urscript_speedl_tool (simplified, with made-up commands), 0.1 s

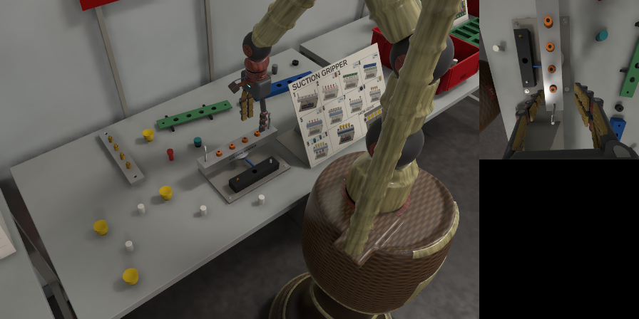R 42 870 1006, -1 100 0, -59 -1 81, 68. Base. Camera 1018, -1 72 69, 100 1 0

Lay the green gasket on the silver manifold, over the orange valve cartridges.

speedl(in_tool([0.058, 0.224, 0.030, 0.00, -0.01, 0.18]), a=5)
rq_move(124)
set_base([0.000, 0.000, 0.00])
